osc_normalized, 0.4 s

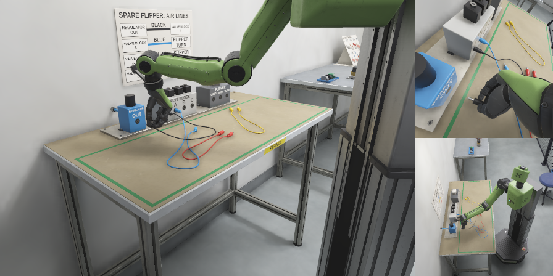R 533 -308 909, 36 23 -90, -64 -64 -42, 6, tips 16 38 123, 24 59 125, 6 58 124, -10 43 56. Base. Camera 278 670 1245, 5 -93 -37, -100 -5 -1

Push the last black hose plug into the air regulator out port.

[0.070, -0.061, -0.001, -0.008, -0.013, -0.001, 1.00, 0.000, 0.000, 0.000, 0.000, 0.000, 0.000, 0.000, 0.000, 0.000, 0.000, 0.000, 0.000, 0.000, 0.000, 0.000]
